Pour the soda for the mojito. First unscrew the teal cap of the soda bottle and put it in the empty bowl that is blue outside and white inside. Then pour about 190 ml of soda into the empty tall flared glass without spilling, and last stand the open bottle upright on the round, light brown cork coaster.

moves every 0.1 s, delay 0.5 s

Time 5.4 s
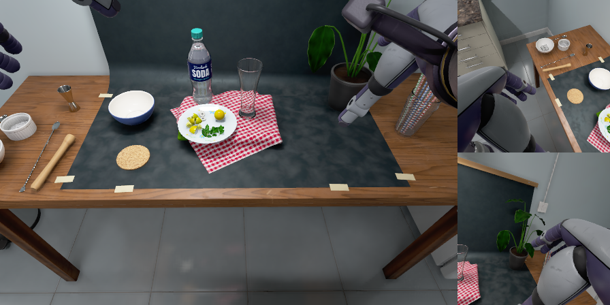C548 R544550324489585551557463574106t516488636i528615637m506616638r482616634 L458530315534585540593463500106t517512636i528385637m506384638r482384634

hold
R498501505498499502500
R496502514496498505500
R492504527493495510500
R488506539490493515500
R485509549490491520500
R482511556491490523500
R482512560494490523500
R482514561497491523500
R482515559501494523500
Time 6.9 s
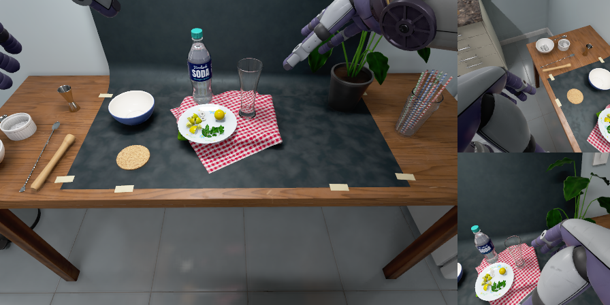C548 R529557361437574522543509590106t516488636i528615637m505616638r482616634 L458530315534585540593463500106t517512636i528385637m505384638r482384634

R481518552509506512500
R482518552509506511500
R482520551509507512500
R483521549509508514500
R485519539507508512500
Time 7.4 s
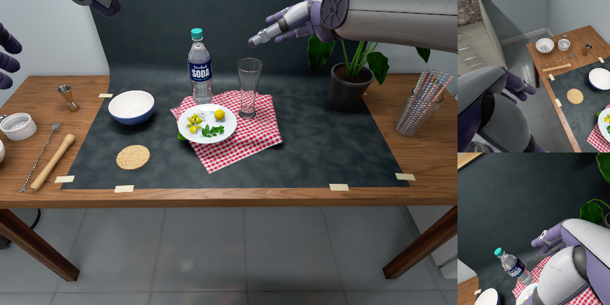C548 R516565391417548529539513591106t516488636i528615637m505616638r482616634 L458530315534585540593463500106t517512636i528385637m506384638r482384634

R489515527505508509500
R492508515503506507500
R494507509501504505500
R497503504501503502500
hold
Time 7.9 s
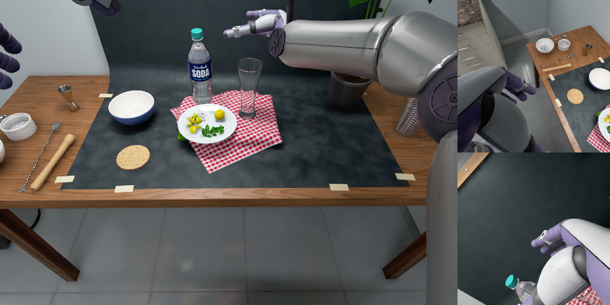C548 R506574418413522544547510588106t516488636i528615637m505616638r482616634 L458530315534585540593463500106t517512636i528385637m505384638r482384634

hold
R498501501
R492502504502500501500
R485504509504501501500
R476506514506502500500
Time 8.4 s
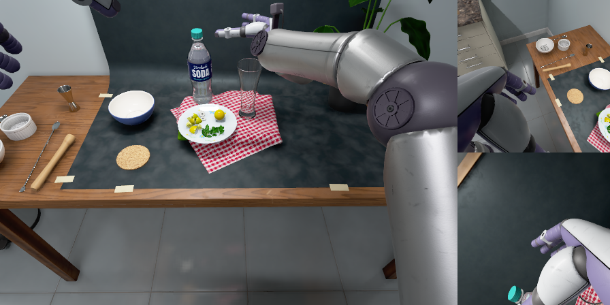C548 R502577425416513553554511584106t516488636i528615637m506616638r482616634 L458530315534585540593463500106t517512636i528385637m506384638r482384634

R469507517508503500500
R465510519509504501500
R463512520510504501500
R466516519510504501500
R470522518510504501500
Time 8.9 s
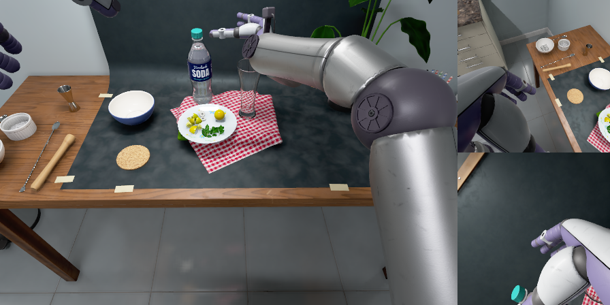C548 R498578427416510554555508583106t516488636i528615637m505616638r482616634 L458530315534585540593463500106t517512636i528385637m505384638r482384634

R480531515508503502500
R491537512504501502500
R498539509500499502500
R500537505497497502500
R500530502495497501500
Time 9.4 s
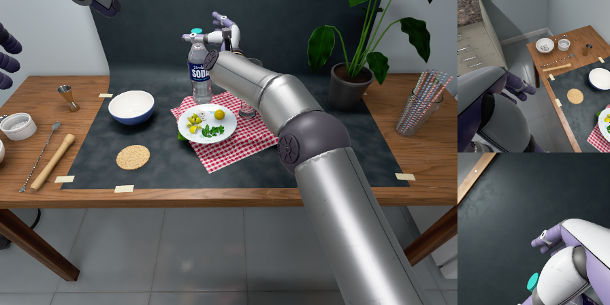C548 R479584438420499560560494580106t516488636i528615637m505616638r482616634 L458530315534585540593463500106t517512636i528385637m506384638r482384634

R500525501495497501500
R501520501496498501500
R502517501496498500500
R501508500
hold
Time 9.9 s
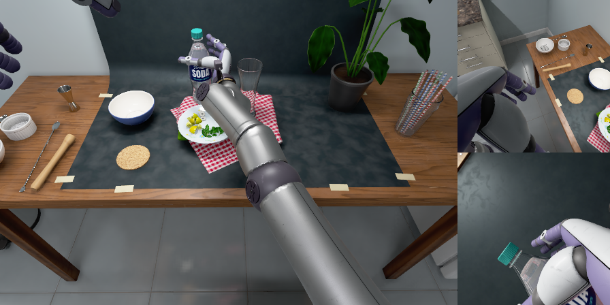C548 R475603442419496559559495581106t516488636i528615637m506616638r482616634 L458530315534585540593463500106t517512636i528385637m505384638r482384634

hold
Rt500502501i500497501m500497500r500497500
Rt500505501i500495501m500495500r500495500
R500500500t500504501m500495500r500495500
Rt500507500i500496500m500495500r500495500
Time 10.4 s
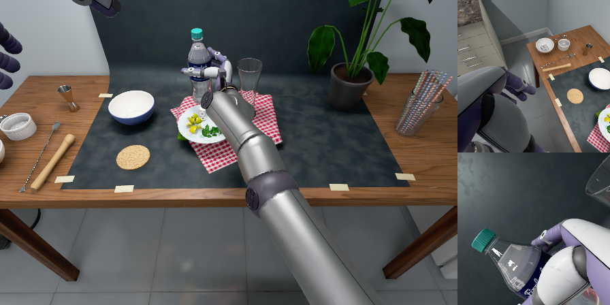C548 R475612443417499556556500583106t516488636i528615637m506616638r482616634 L458530315535585540593462500106t517512636i528385637m505384638r482384634

Ri500496500m500495500r500495500
Rt500504500i500496500m500495500r500495500
Rt500505500i500496500m500495500r500495500
Rt500506500i500497500m500495500r500495500
Ri500497500m500495500r500495500
Rt500505500i500497500m500495500r500495500
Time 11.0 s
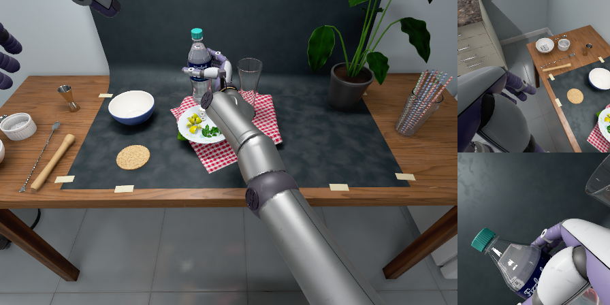C548 R475612443417499556556500583097t517496637i528608638m506609638r483609634 L458530315535585540593462500106t517512636i528385637m505384638r482384634

Rt500505500i500497500m500495500r500495500
Rt500505500i500497500m500495500r500495500
Rt500505500i500497500m500495500r500501500
Rt500505500i500497500m500499500r500501500
Rt500504500i500497500m500501500
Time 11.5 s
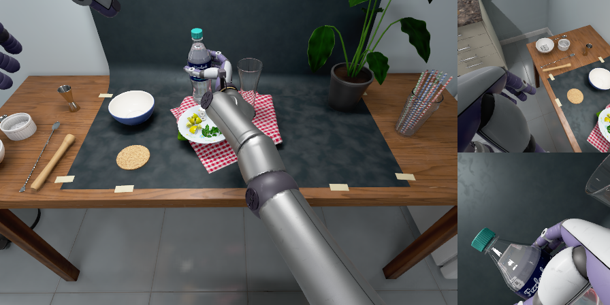C548 R475612443417499556556500583082t517503637i527603638m506601638r484601634 L458530315534585540593462500106t517512636i528385637m505384638r482384634

Rt500504500i500497500
Rt499500500i500501500m500499500
Rt500514499i500493500m500494499r500498500
Rt501528496i499484500m500490499r500496500
Rt503538492i498478499m500487498r500494500
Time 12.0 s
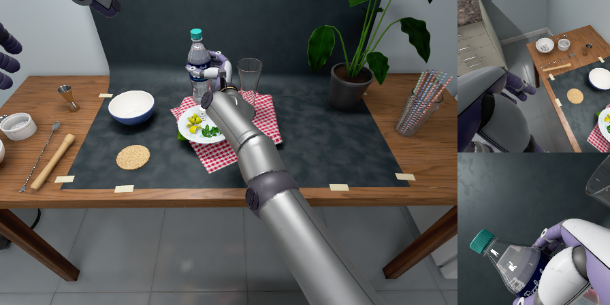C548 R475612443417499556556500583071t517510637i527598638m506597638r484599634 L458530315535585540593462500106t517512636i528385637m506384638r482384634

Rt502535492m500487498r500494500
R500499500t502537491i498477498m500484498r500494500
R498492499500499500500r500494500 L501501502500503500500
R495482498r500494500 L502502503499507501500t500498501i500503501m500503500r500503500
R492469495500498501500t504536491 L502504505498512501500t500492501i499508501m500508500r501508500
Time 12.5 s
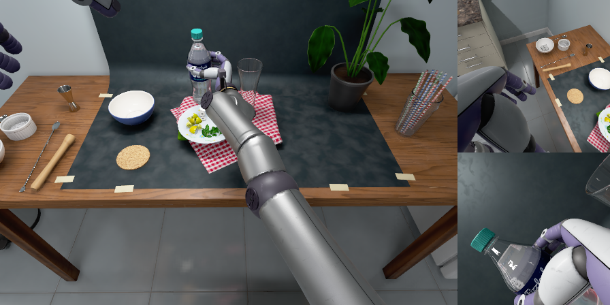C548 R475612443417499556556500583065t517515637i527596638m505597638r484598634 L458530315534585540593462500106t517512636i528385637m505384638r482384634

R491461490501497501500 L504505507498517501500t500489501i499511501m500512500r501512500
R490463482501497500500t508535491r500494500 L505506509499521501500t500487500i499511500m500512500r501512500
R490469475500496499500 L506507510499523502500t500489500i499509499m500512500r501512500
R492475469500494499500 L506507511499525502500t500489500i499509500m500512500r501512500
R496482464500493500500 L507508512499527502500t500487500i499510500m500512500r501512500
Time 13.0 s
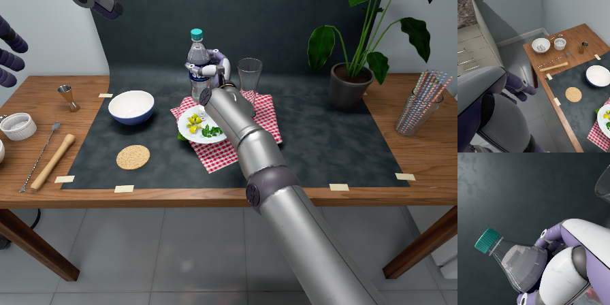C548 R474608442417500555555501583060t513517637i526593638m505594638r484596634 L459531316537586536593463493106t517511636i528387638m505386638r483386634

R499487461500493500500 L508509512500527502500t500489500i499511500m500510500r501510500
R501489460500492499500 L508509512500528502500t500497500i499509500m500505500r500505500
R503492459500491499500 L508509512501528503500t500498500i500504500m500503500r500503500
R504494459500491500500t507536491r500494499 L508509512502527503500t500498500
R505497459500491500500 L509510511502527502500t500488499i500506499m500505499
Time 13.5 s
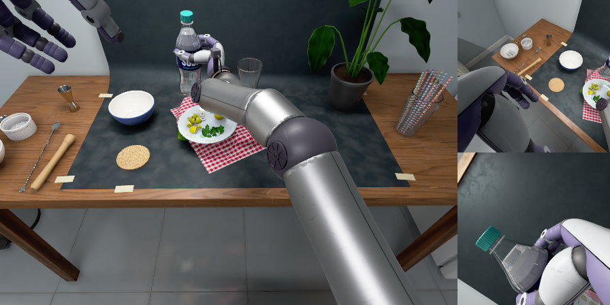C548 R469592429412499548548500588060t515517637i526593638m505593638r484595634 L462535321546588516583465456070t517492637i527404638m505406638r484406634

R506498461500490500500 L509510511502527502500t499500500i500501500m500501500
R507501461500490500500 L509510510502527502500t500502500
R508503460501490500500 L510511510503528502500m500498500
R508506461501490500500 L509511510504528502500i500499500m500499500
R508507462500491500500 L509511510504527502500
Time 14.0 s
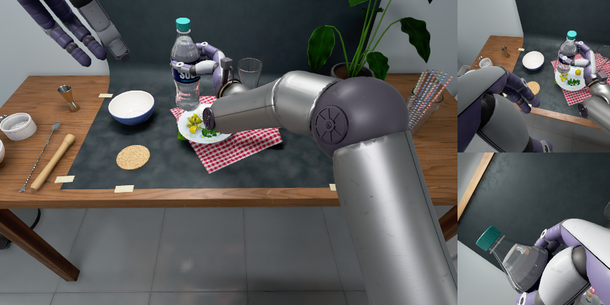C548 R471589406406500535535500594060t516517637i526593638m506593638r484594634 L467540327544590493551469420053t517483637i526414638m505414638r485414634

R508511462500491500500 L509511510504527502500
R509514462500490500500 L509511510505527501500
R509516464500490500500 L509511509505527501500
R509516465501491500500 L509512508505527501500
R509519465501492499500 L509512509505527501500
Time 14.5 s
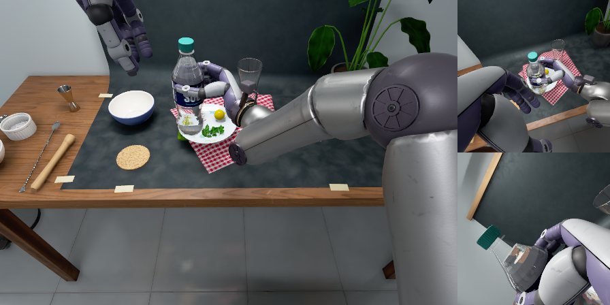C548 R475591383402500519519500598060t517517637i526593638m506593638r484594634 L471546332532592478505475403052t517483637i526415638m506414638r485414634

R508520466500492499500 L508512508506527501500
R508519467500492500500 L508513508506527500500
R508518469500492500500 L508513507506527500500
R506515475500493500500 L508513507506527500500
R505512482501495500500 L508513507506528500500
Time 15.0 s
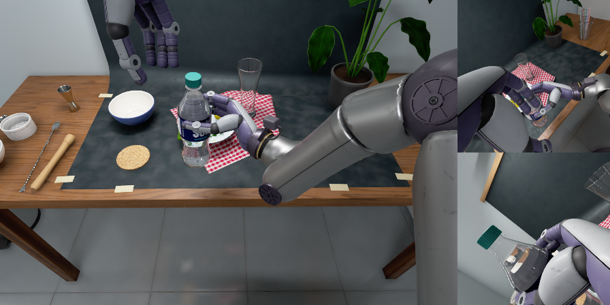C548 R480599362400500503503500600060t517517637i526593638m505593638r484594634 L475552337517595473457483411052t517483637i526415638m505414638r485414634

R503507491i499480498m500488498r499495500 L507514507506527499500
L507514506506527499500
L506514506506527498500
L507515506506527498500
L505515505506526498500
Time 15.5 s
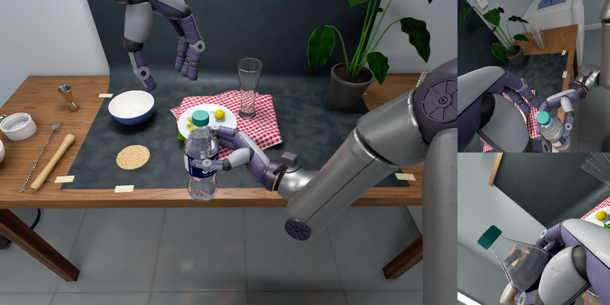C548 R484608345400500490490500600059t517517637i526593638m506593638r484594633 L479559341504598480419491442052t517483637i526415638m506414638r485414634

L505515504505525498500
L504513503505522498500
L503510503504518499500
L501507502502513499500
L502506501501509499500
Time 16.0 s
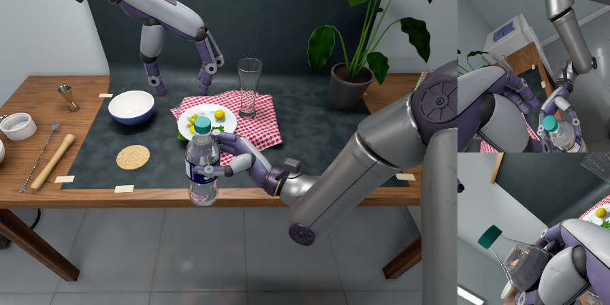C548 R484609343401500489489500599059t517517637i526593638m505593638r484594634 L483567345499600491401498488052t517483637i526415638m506414638r485414634

Rt504536491i499480498r499495500
Ri499481498r499495500 L500501500
Ri499481498r499495500 L500500500500500500500
Ri499481498r499495500
Ri499481498r499495500 L500500500
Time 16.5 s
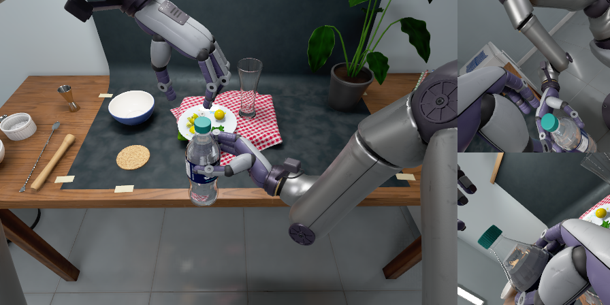C548 R484609344401500489489500599059t517517637i526593638m506593638r484594634 L484573347500600499403500522052t517483637i526415638m505414638r485414634

Ri499481498r499495500 L502504499500500501500
Ri499481498r499495500 L504509498500500502500
Ri499481498r499495500 L507514496500500502500
Ri499481498r499495500 L509518496499500503500
Ri499481498r499495500 L508520496
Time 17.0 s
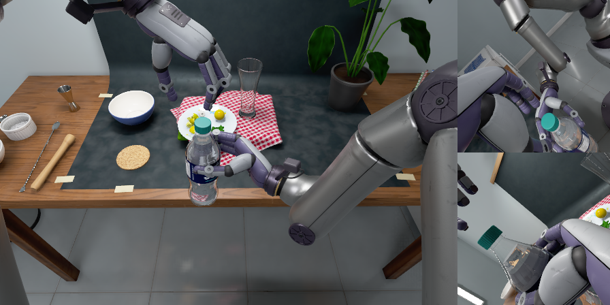C548 R484609344401500489489500599059t516517637i526593638m506593638r484594634 L485573347500600500403500525052t517483637i526415638m506414638r485414634

Rt506536491i499481498r499495500 L505521497500500502500
Ri499481498r499495500 L502517498500500501500
Ri499481498r499495500 L501512499
Ri499481498r499495500
Ri499481498r499495500 L500501500
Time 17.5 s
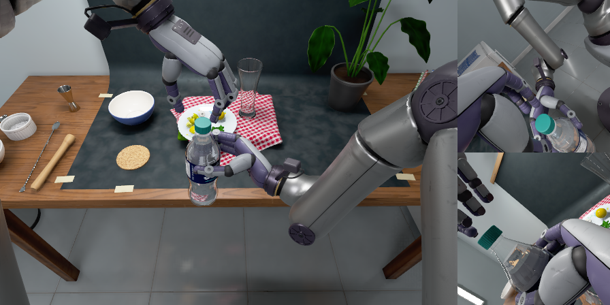C548 R484609344401500489489500599059t516517637i526593638m506593638r484594634 L488580346496600498403497525052t517483637i526415638m505414638r485414634

Ri499481498r499495499 L500500500
Ri499481498r499495499 Lt500495500i499506500m500505500r500505500
Ri499481498r499495500
Ri499481498r499495500 Lt500495500i499506500m500505500r500505500
Ri499481498r499495500 Lt500496500i499506500m500505500r500505500
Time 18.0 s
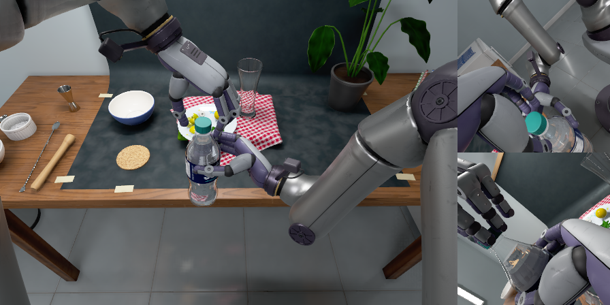C548 R484609344401500489489500599059t517517637i526593638m506593638r484594634 L488587345495600498403496524052t517483637i526415638m505414638r485414634

Ri499481498r499495500 Lt500496500i499506500m500505500r500505500
Ri499481498r499495500 Lt500496500i499506500m500505500r500505500
Ri499481498r499495500 Lt500496500i499506500m500505500r500505500
Rt504536491i499481498r499495500 Lt500495500i499506500m500505500r500505500
Ri499481498r499495500 Lt500495500i500501500m500505500r500505500
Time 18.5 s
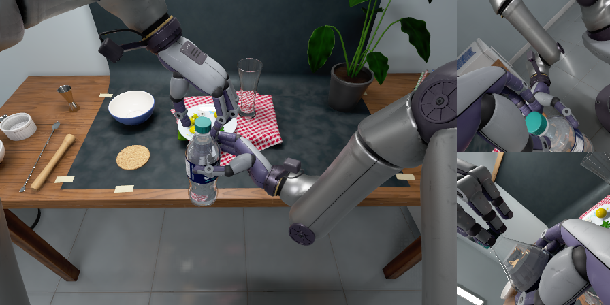C548 R484609344401500489489500599059t517517637i526593638m505593638r484594634 L488587345495600498403496524041t517478637i525422638m505420638r486419634

Ri499481498r499495500 Lt500499500i500502499m500501500r501506500
R500498500500500500500i500481498r499495500 Lt500487497i499510497m500503499r501507500
Ri500481498r498495500 Lt502476493i499517495m500507497
Ri500481498r498495499 L500500500500497500500t502474491i499518494m500508496r500502500
Ri500481498r498495499 L500500500501492500500t502473491i498519494m500510496r500501500
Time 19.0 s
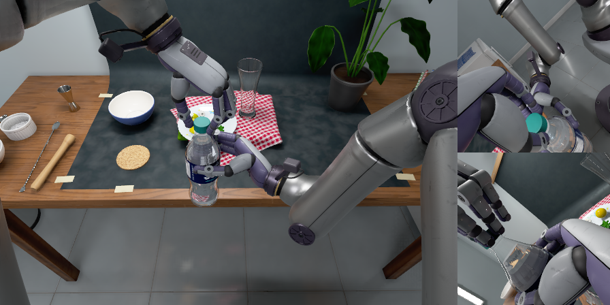C548 R484609344401500489489500599059t517517637i526593638m505593638r484593634 L488587345495600498403496525028t517472637i524429639m505428638r486427634

Ri500481498r498495500 L500500500501488500500m500511496r500501500
Ri500481498r498495500 L500500500501487500500t503473491i498520493
Ri500480498r498495500 L500500500501486500500t505471489m500512495r500501500
Ri500480498r498495500 L499500500501485501500t507467487i498521492m500514495
Ri500480498r498495500 L499500500501486501500t509464485i498523491m500515494
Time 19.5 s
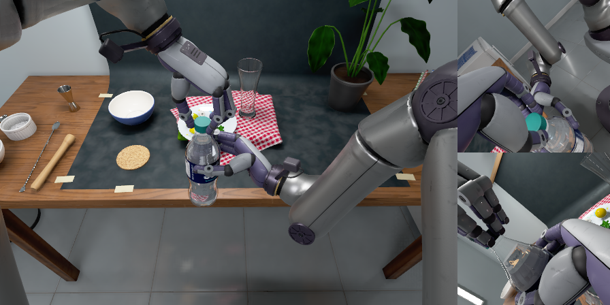C548 R484609344401500489489500599059t517517637i526593638m505593638r484594634 L488587345495600498402496521023t517469636i524430638m505428638r487435634

Ri500480498r498495500 L500500500501486500500
Ri500480498r498495500 L500500501501485500500t512465486i498522491m500516493
Ri500480498r498495500 L499500501502485500500i498521491
Ri500480498r498495499 L499500500502485501500t516465486m500517493
Ri500480498r498495499 L499500500501485501500
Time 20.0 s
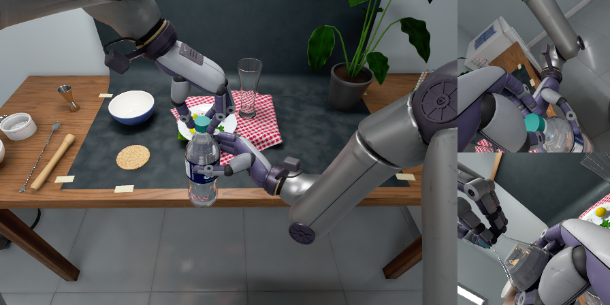C548 R484609344401500489489501599059t517517637i526593638m506593638r484594634 L488587345495600498400495496023t512468636i524432638m506427638r487436634

Ri500479498r498495500 L500500501501485500500t519464485i498519492
Rt502535491i500479498r498495500 L500500501501485500500
Ri500479498r498495500 L500500501501485501500t513466485i499516493m500518492r500502499
Ri500479498r498495500 L499500501501485501500t496479491i499514495m500512496r500506498
Ri500479498r498495500 L499500500501488501500i499516494
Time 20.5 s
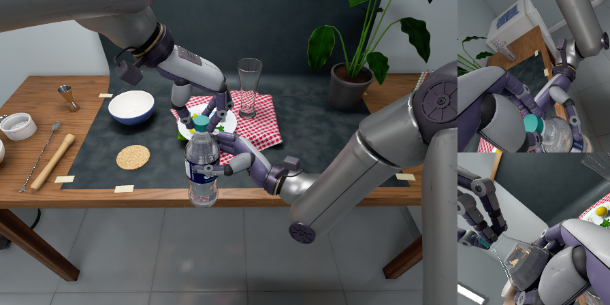C548 R484609344401500488488501599059t518517637i526594638m505593638r484594634 L489587345495600498404495471022t507468636i524435637m505426639r487436634

Ri500479498r498495500 L499499499501494500500i499518493m500505499
Ri500479498r498495500 Lt497480490i498520491m500507498r500502499
Ri500479498r498495500 L499500500m500507498r500502499
Rt505534491i500479498r498495500 Lt497479490i498521491m500507498
Ri500479498r498495500 L499498499m500507498
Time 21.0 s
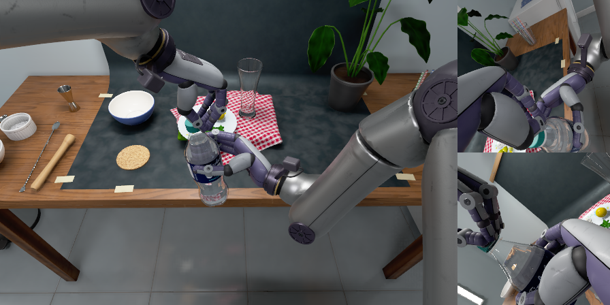C548 R484609343401501489489500599059t516518637i526594638m506593638r484593634 L489587345495600498415495447000t525450631i523440636m505439634r487439633

Ri500479498r498495500 L500493497t498478489i498522490m500507497
Rt506535491i500480498m500488497r498495500 L501485497t498478488i498523490m500508497
Ri500480498r498495500 L501477498t498477488i498524490
R500500502t508535491i500480498r498495499 L496476503500502501500t498482491i498521491m500504498r500498501
R496500506500502501500i500481498r498495499 L490481511500507500500t496500499i500504497m500488502r499488502
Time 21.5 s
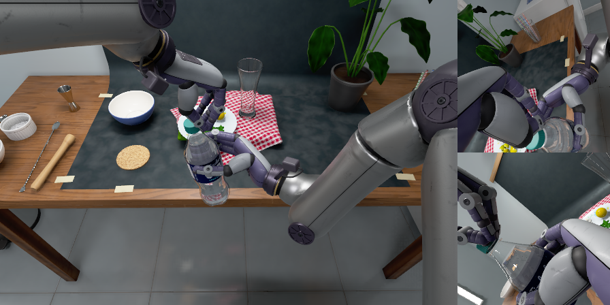C548 R484609343401501489489500599059t516518637i526593638m505593638r484593634 L489587345496600499417496444000t523449632i523440638m506441635r488443631

R492500511500503502500i500481498r498495499 L484490518499512499500t494524504i502481501m500474505r498479503
R488501515500504503500i500480498r498496500 L481499522499514499500t495532504i502475500m500472504r498476501
R486502519500505504500i500480498r498495500 L480505524499515499500t497528503i502479500m500481502
R483503522501506504500i500481498r498496500 L480506523500515498500i501490499m500490500r499491500
R482504524501507504500i500481498r498496500 L480506523500515498500r500497500
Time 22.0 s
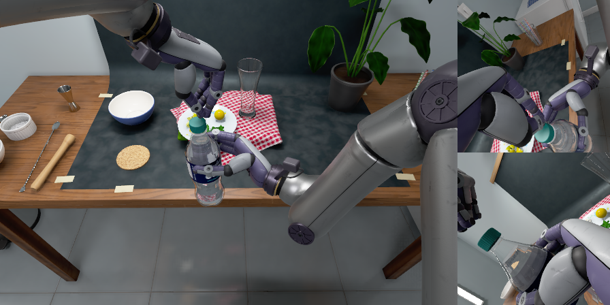C548 R484609344401500490490500599059t516517637i526593638m505593638r484593634 L488577345495600499416495446000t522450633i523440638m506447633r488442632

R482504524500507504500i500481498r498496500 L480506524500515499500
R483505523500507504500i500481498r498496500 L481506524499514499500
R485505520501506504500i500481498r498496500 L482505521499513499500
R487504516500505503500i500481498r498496500 L484505519500512499500
R492502511500503502500i500481498r497496500 L489504514500508500500
